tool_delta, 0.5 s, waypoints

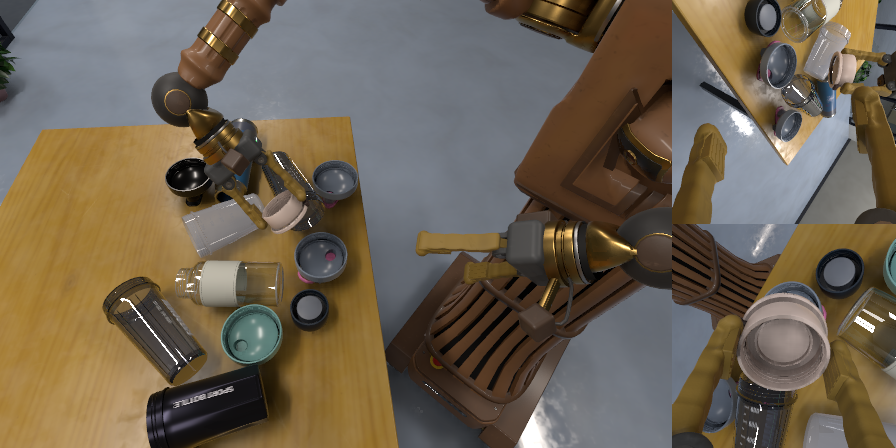R -90 490 382, 58 76 -28, -80 48 -36, 64. L 152 423 244, -67 66 32, -71 -71 -2, 100. Camera 665, 1 82 58, 100 -1 0

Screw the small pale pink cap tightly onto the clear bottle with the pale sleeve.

R539444518549544500490 L467512547451473463500
